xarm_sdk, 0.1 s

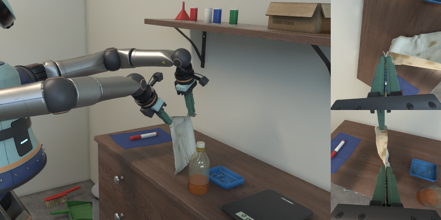R 514 271 193, 33 67 -66, 86 -50 -7, 2. L 577 428 188, 16 36 -92, -35 -85 -40, 3. Camera 727 -935 581, -17 95 -28, 98 19 3
right.set_servo_cartesian([514.4, 271.5, 192.9, -173.7, -48.1, 55.4])
right.set_gripper_position(17)
left.set_servo_cartesian([576.9, 428.2, 188.4, -156.7, -0.2, -22.8])
left.set_gripper_position(27)

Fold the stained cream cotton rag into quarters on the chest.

right.set_servo_cartesian([471.7, 289.2, 162.1, -173.2, -48.6, 55.0])
right.set_gripper_position(0)
left.set_servo_cartesian([533.0, 446.7, 157.5, -156.9, -0.2, -22.8])
left.set_gripper_position(56)
